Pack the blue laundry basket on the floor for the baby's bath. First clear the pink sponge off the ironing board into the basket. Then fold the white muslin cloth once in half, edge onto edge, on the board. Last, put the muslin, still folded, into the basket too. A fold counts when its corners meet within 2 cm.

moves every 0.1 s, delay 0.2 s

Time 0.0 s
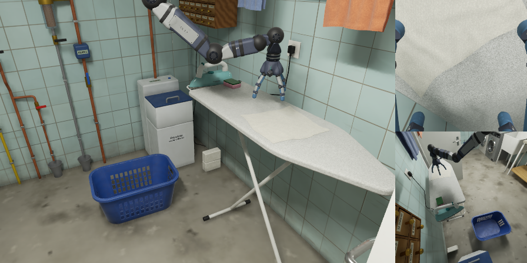C528 R583619569500600500454500589150t500414647i586500647m500586647r414500647e519575576

hold
R498501506500500498500t500504500i496500500m500496500r504500500
R496502516500501496500t500507500i493500500m500493500r507500500
R492505530500501497500t500510500i490500500m500490500r510500500
R490506543500502500500t500510500i490500500m500490500r510500500
R488507551501502501500t500509500i490500500m500490500r510500500
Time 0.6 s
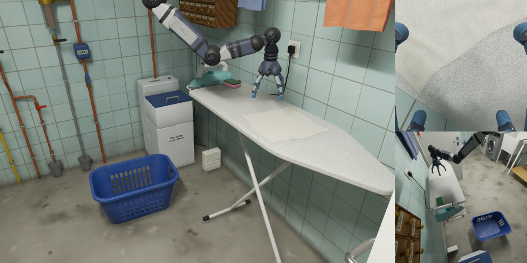C528 R581620576504600500455502589141t500421647i578500647m500578647r422500647e516578579

R487507552501502499500t500506500i490500500m500490500r510500500
R485508552501502497500t500505500i496500500m500496500r504500500
R485507552502502494500t500506500i496500500m500496500r504500500
R485506552503502496500t500499500i495500500m500495500r505500500
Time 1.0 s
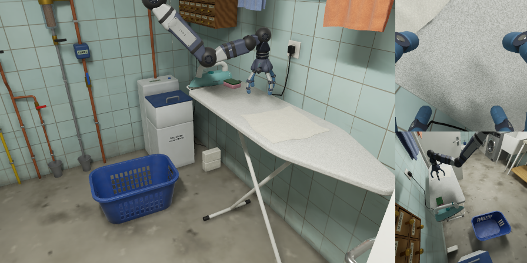C528 R576623598505600500458502591120t500431647i567500647m500567647r433500647e510583589

R484506552502502500500t500511501i475500499m500475499r525500499
R485505553501502503500t500499500i499500500m500499500r501500500
R485505552499502506500t500501499
R485504552499502505500t500500499i509500500m500509500r491500500
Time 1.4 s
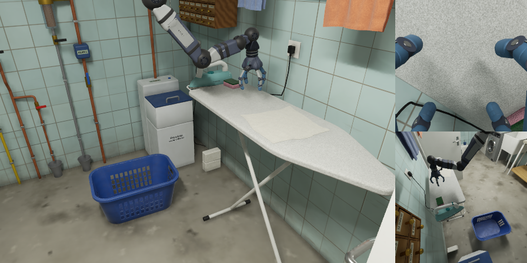C528 R569625621507600502461501592099t500438648i553500647m500553647r447500647e505585599

R485504552500502503500t500500499i505500499m500505499r495500499
R484506552501503502500
R486505552t500499500
R485505552500502501500
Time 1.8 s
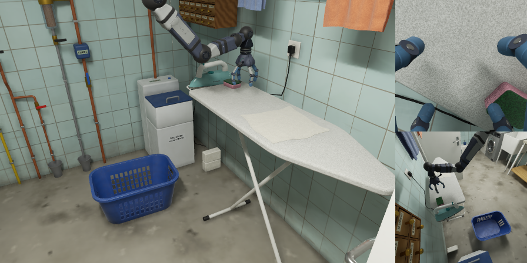C528 R564627640502600501464500593110t500437647i563500647m500563647r437500647e506582607

R484505552500502501500
R484504552500502501500
R484504551500502501500
R489503538
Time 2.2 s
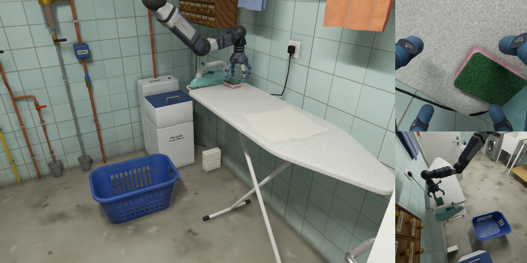C528 R556630665500600500467500595112t500436647i564500646m500564646r436500646e505574622

R495502518
hold
hold
R499500498
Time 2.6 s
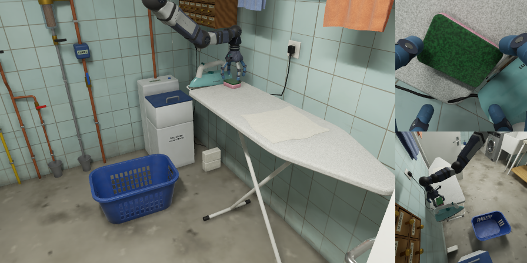C528 R553631676500600500468500595112t500436647i564500646m500564646r436500646e505569629

R497501495500494500500
R495503491500487500500
R494506490500484500500
R494508490500485500500
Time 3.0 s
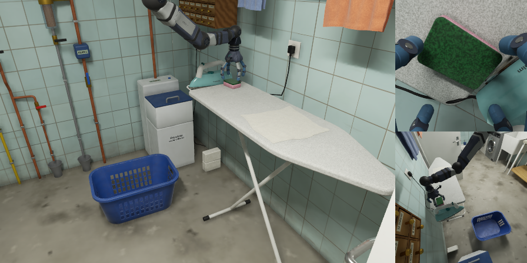C528 R552631674500600500463500593112t500436647i564500646m500564646r436500646e505570628

R495512493500490500500
R497516495500495500500
R498518498
R500517499
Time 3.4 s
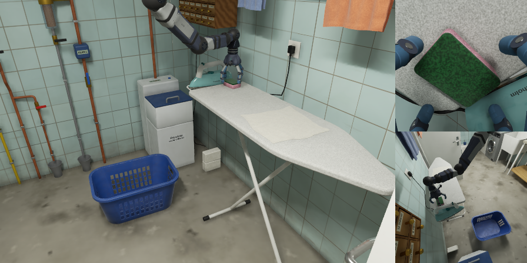C528 R550635671500600500446500584112t500436647i564500646m500564646r436500646e502575625

R500511500
R500504500
hold
hold
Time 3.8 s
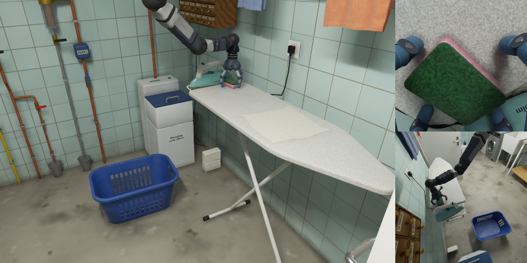C528 R550641670500600500446500584112t500436647i564500646m500564646r436500646e501576624

Rt500505500i496500500m500496500r504500500
Rt500508500i493500500m500493500r507500500
Rt500511500i490500500m500490500r510500500
Rt500509500i489500500m500489500r511500500
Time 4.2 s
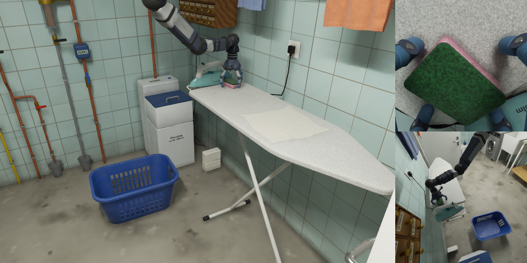C528 R550641670500600500446500584105t500440647i561500646m500561646r439500646e501576624

Ri488500500m500488500r512500500
Rt500492500i488500500m500500501r512500500
Ri488500500m500501500r512500500
Ri488500500r512500500
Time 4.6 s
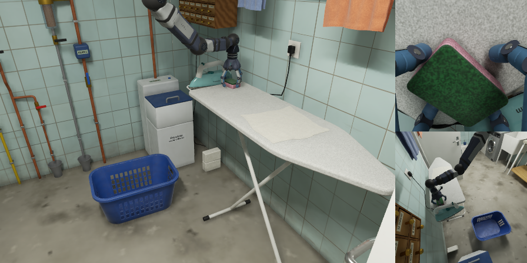C528 R550641670500600500446500584091t500446647i549500646m500553647r451500646e501576624

Rt500501500i492500500m500500499r508500500
Rt500508500i496500499m500492499r504500499
Rt500512499i491500497m500485498r509500497
Rt500513499i487500496m500482498r513500496
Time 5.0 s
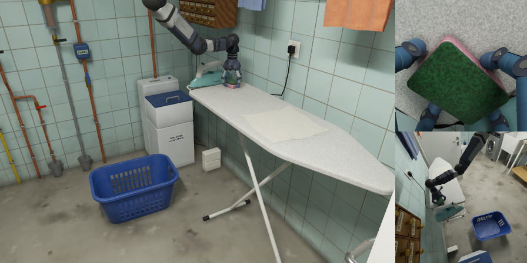C528 R550641670500600500446500584095t500442647i539500647m500553646r461500647e501576624

hold
hold
Rt500509499
Ri487501496r513501496
